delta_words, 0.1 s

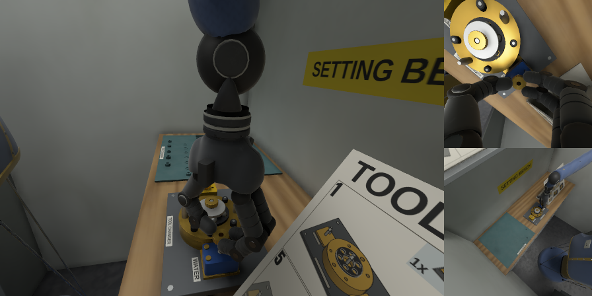R 9 254 248, 0 100 0, 83 0 -55, 17, tips 0 -21 158, 15 18 160, -15 18 160. Camera 328, 2 37 93, 100 -5 0

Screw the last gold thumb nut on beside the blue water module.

R right 1 down 10 away 1 close 15t500504498i500498499m500498499
